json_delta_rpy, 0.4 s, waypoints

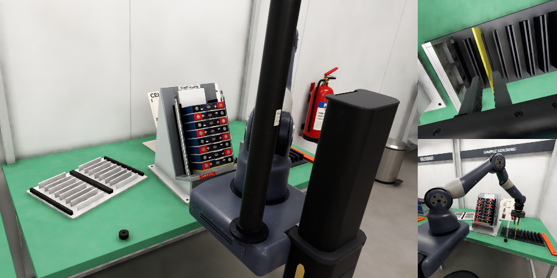R 435 -419 121, 1 0 -100, -2 -100 0, 19. Base. Camera -484 636 704, 71 -58 -40, -60 -80 8

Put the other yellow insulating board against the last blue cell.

{"arm": {"position": {"x": -0.2, "y": -0.4, "z": -21.6}}}
